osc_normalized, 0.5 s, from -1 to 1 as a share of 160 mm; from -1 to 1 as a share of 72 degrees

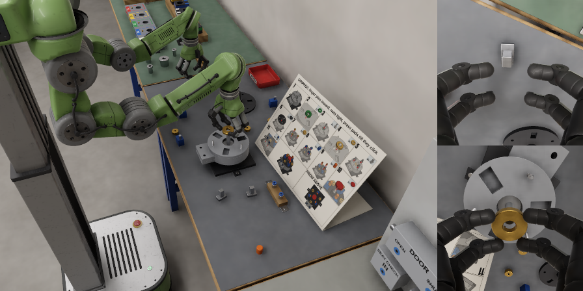R 506 -150 127, 0 1 -100, -49 87 0, 27, tips 19 -22 131, 18 21 131, -18 15 130, -18 -15 130. L 527 312 54, 0 0 -100, 94 33 0, 33, tips 19 25 131, 18 -25 131, -18 -25 131, -18 25 131. Base. Camera 135 -1057 1012, 25 67 -70, 94 -35 -1

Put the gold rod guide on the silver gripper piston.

[0.010, -0.003, -0.072, -0.004, 0.021, 0.000, 0.80, 0.000, 0.000, 0.000, 0.000, -0.006, -0.007, 0.000, 0.002, 0.008, 0.000, 0.000, 0.000, 0.000, 0.000, 0.000, 0.000, 0.000, 0.000, 0.46, 0.000, 0.000, 0.000, 0.000, 0.000, 0.000, 0.000, 0.000, 0.000, 0.000, 0.000, 0.000, 0.000, 0.000, 0.000]
